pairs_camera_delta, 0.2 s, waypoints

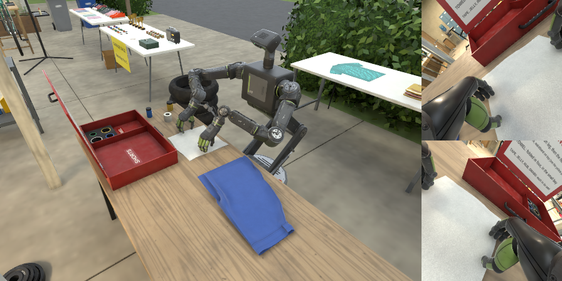R -145 -68 1575, -1 82 58, -81 34 -48, 48, tips 15 15 124, 21 78 125, 4 78 125, -13 79 122, -28 81 109. L -22 33 1435, 0 81 58, 81 -34 47, 47, tips 15 -16 124, 21 -78 125, 4 -78 125, -13 -79 122, -27 -81 109. Base. Camera 890, 0 -81 -58

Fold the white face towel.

R: position x=+1 y=+7 z=+7 rotation rx=-0.2 ry=-0.3 rz=+0.5 grip=-1 thumb thumb_x=+0 thumb_y=+0 thumb_z=+0 index index_x=+0 index_y=+0 index_z=+0 middle middle_x=+0 middle_y=+0 middle_z=+0 ring ring_x=+0 ring_y=+0 ring_z=+0 little little_x=+0 little_y=+0 little_z=+0 | L: position x=-1 y=+8 z=+4 rotation rx=-0.5 ry=-0.4 rz=+0.5 grip=+1 thumb thumb_x=+0 thumb_y=+0 thumb_z=+0 index index_x=+0 index_y=+0 index_z=+0 middle middle_x=+0 middle_y=+0 middle_z=+0 ring ring_x=+0 ring_y=-1 ring_z=+0 little little_x=+0 little_y=+0 little_z=+0 | base forward=+0 left=+0 turn_left=+0.0
